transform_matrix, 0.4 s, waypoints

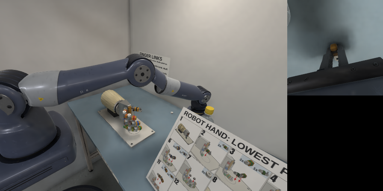R 723 -246 14, 18 1 -98, -6 100 0, 15. Base. Camera 121 -472 500, 60 66 -46, 75 -66 3
matrix: -0.983 -0.061 0.176 0.723 -0.060 0.998 0.009 -0.246 -0.176 -0.001 -0.984 0.014; gripper: 0.015
base: 0.000 0.000 0.000

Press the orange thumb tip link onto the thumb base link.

matrix: -0.982 -0.060 0.178 0.722 -0.060 0.998 0.009 -0.247 -0.178 -0.002 -0.984 0.026; gripper: 0.000
base: 0.000 0.001 0.000
